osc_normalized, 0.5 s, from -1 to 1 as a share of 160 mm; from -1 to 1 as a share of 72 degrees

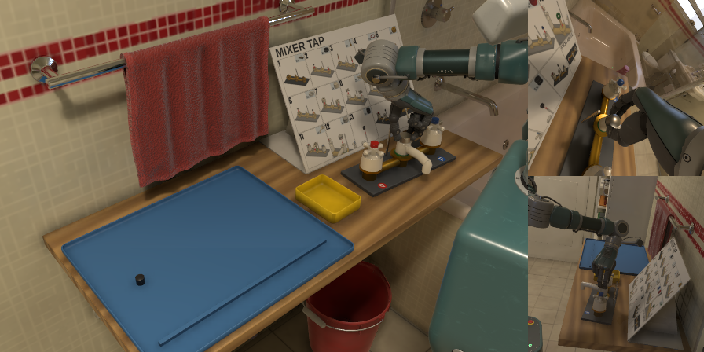R 388 -549 92, 0 0 -100, -56 -83 0, 21, tips 16 29 124, 24 64 125, 6 65 125, -10 43 56, -22 42 51. Base. Camera 49 486 698, 48 -67 -57, -81 -58 1

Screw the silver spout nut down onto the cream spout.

[0.001, -0.003, 0.004, 0.001, 0.000, -0.285, 0.87, 0.000, 0.000, 0.000, 0.000, 0.000, 0.000, 0.000, 0.000, 0.000, 0.000, 0.000, 0.000, 0.000, 0.000, 0.000, 0.000, 0.000, 0.000]
